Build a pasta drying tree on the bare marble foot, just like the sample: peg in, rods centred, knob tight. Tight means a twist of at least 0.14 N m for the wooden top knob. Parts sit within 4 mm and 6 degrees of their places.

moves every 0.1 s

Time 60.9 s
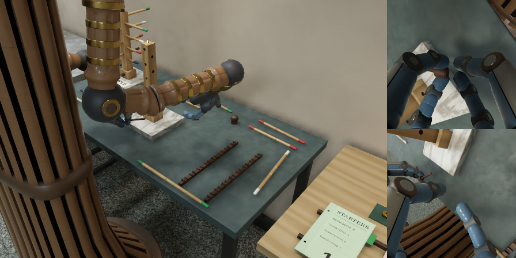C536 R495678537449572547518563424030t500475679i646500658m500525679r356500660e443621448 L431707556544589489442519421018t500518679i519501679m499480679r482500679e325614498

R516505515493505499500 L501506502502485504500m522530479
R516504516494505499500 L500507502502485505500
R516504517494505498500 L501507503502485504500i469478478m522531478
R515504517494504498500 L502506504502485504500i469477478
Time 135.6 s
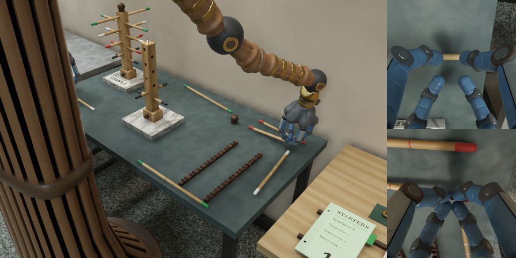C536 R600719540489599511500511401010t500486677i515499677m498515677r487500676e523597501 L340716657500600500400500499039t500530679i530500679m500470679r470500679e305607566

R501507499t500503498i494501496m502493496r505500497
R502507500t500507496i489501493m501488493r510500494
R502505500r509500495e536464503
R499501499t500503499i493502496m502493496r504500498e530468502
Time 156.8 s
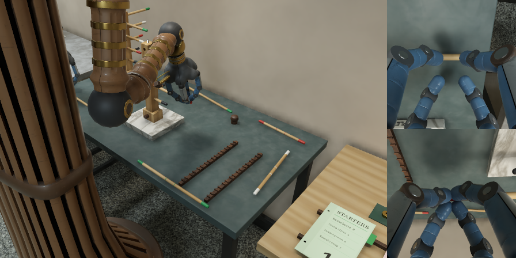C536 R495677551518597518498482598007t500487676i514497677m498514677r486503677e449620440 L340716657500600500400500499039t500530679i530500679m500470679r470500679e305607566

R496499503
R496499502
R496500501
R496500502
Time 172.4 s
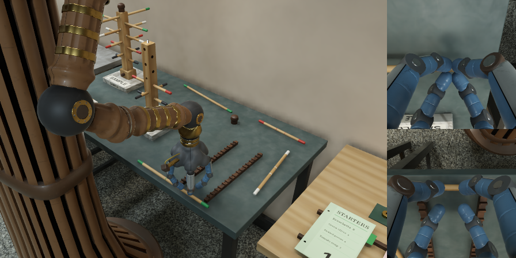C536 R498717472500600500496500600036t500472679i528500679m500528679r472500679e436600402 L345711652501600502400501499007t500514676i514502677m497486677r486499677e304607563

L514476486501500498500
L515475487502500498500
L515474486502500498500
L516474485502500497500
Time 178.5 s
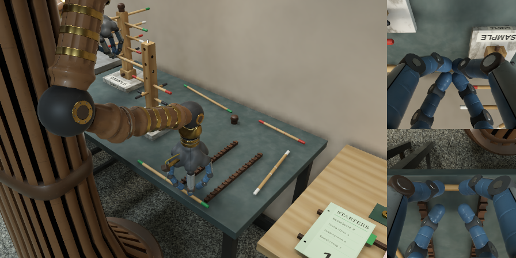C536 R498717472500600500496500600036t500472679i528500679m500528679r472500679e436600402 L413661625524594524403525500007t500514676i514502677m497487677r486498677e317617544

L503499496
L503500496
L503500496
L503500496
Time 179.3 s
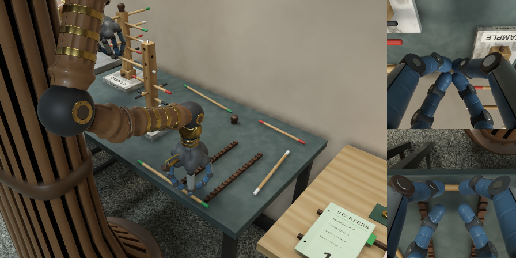C536 R498717472500600500496500600036t500472679i528500679m500528679r472500679e436600402 L416662622524594524403525500007t500514676i514502677m497487677r486499677e318617543

L504499495
L504499495
L504499496
L504499496
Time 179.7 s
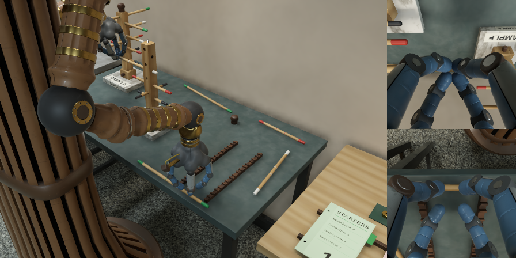C536 R498717472500600500496500600036t500472679i528500679m500528679r472500679e436600402 L418662620524594524403525500007t500514676i514502677m497487677r486499677e319618543

L504499495
L504500495
L504500496
L504500496
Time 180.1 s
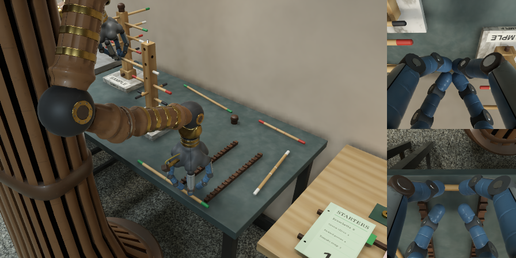C536 R498717472500600500496500600036t500472679i528500679m500528679r472500679e436600402 L420662619524594524403525500007t500514676i514502677m497487677r486499677e320618543

L504499495
L504499495
L504499496
L504499496
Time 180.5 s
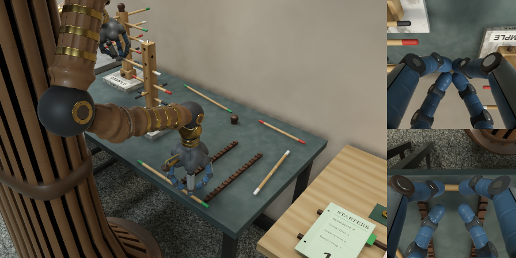C536 R498717472500600500496500600036t500472679i528500679m500528679r472500679e436600402 L422661617524594524403525500007t500514676i514502677m497487677r486498677e321618543

L504499496
L504499495e500500503
L504500495
L503500496
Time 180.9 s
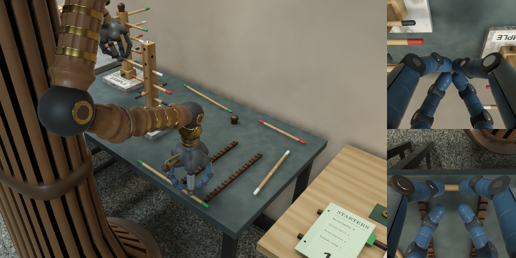C536 R498717472500600500496500600036t500472679i528500679m500528679r472500679e436600402 L424661615524594524403525500007t500514676i514502677m497487677r486498677e321618544

L504499496
L504499496
L504500496
L503500496
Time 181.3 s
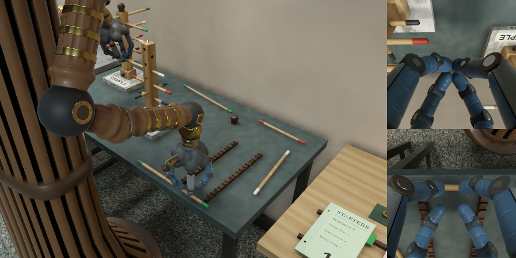C536 R498717472500600500496500600036t500472679i528500679m500528679r472500679e436600402 L426661614524594524403525500007t500514676i514502677m497487677r486498677e322619544

L503499496
L503499496
L504500496
L504500496
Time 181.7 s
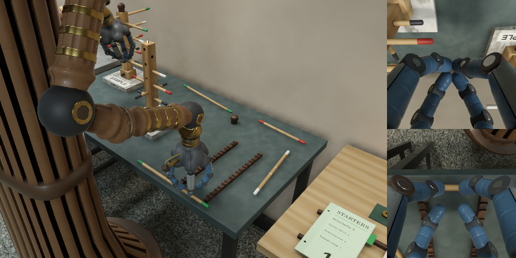C536 R498717472500600500496500600036t500472679i528500679m500528679r472500679e436600402 L428661612524594524403525500007t500514676i514502677m497487677r486498677e323619544

L504500496
L504500496
L504500496
L504500496
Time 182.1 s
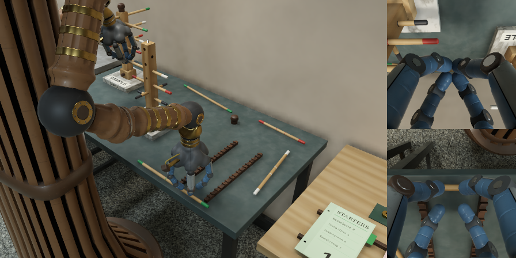C536 R498717472500600500496500600036t500472679i528500679m500528679r472500679e436600402 L430662610524594524403525500007t500514676i514502677m497487677r486498677e324619544

L504500496
L504500495
L504500495
L504499496
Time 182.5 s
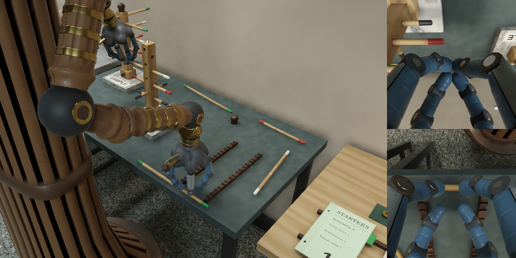C536 R498717472500600500496500600036t500472679i528500679m500528679r472500679e436600402 L432662609524594524403525500007t500514676i513502677m497487677r486499677e325620544

L504499496
L504500495
L503500495
L503499496
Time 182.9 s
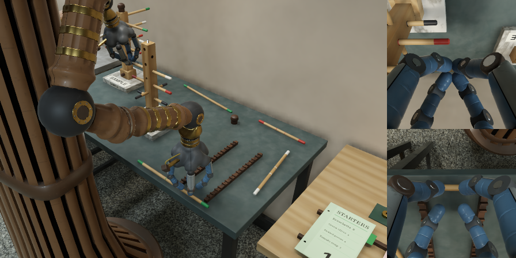C536 R498717472500600500496500600036t500472679i528500679m500528679r472500679e436600402 L433662607524594524403525500007t500514676i513502677m497487677r486498677e326620544

L503499496
L503500496
L503500496
L504500496
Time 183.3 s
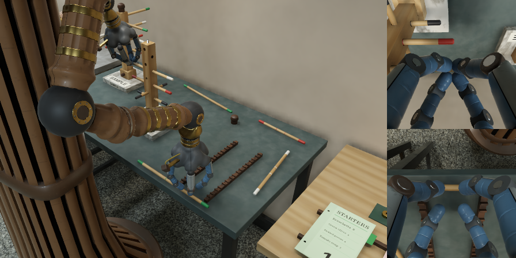C536 R498717472500600500496500600036t500472679i528500679m500528679r472500679e436600402 L435662605524594524403525500007t500514676i513502677m497487677r486498677e327620544

L504500496
L504499495
L504499495
L503499497
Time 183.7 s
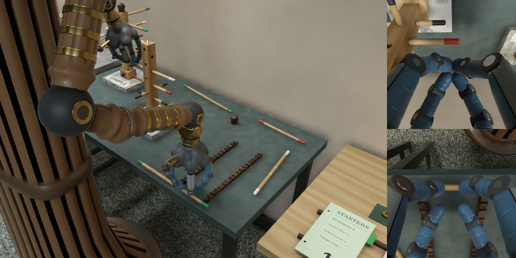C536 R498717472500600500496500600036t500472679i528500679m500528679r472500679e436600402 L437662603524594524403525500007t500514676i513502677m497487677r486498677e329620543

L502500498
hold
hold
hold
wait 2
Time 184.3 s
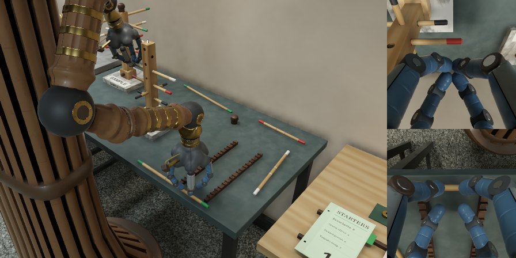C536 R498717472500600500496500600036t500472679i528500679m500528679r472500679e436600402 L438662603524594524403525500007t500514676i513502677m497487677r486498677e329621543

Lt500506501i501498498m503499498r499502498
Lt500531504i529498503m503471503r472502503
Lt500551503i548497503m503452503r450501503
Li552498503m501447503r455500503
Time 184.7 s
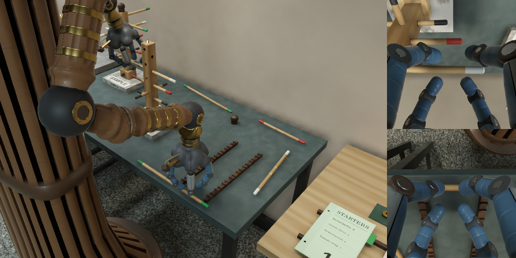C536 R498717472500600500496500600036t500472679i528500679m500528679r472500679e436600402 L438662603524594524403525500074t500551680i544500680m500457680r455500680e329621543

Lt500529499m500464500r465500500
Li518500499
hold
hold
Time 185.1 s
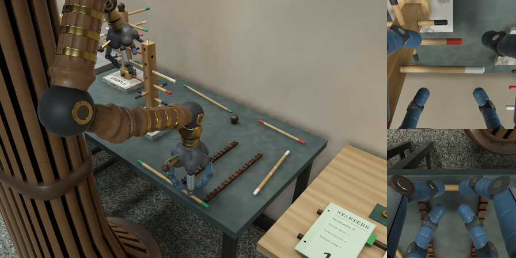C536 R498717472500600500496500600036t500472679i528500679m500528679r472500679e436600402 L438662603524594524403525500119t500569679i570500679m500430679r431500679e329621543

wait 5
L499498500
L498497500
L496496500
L493495501
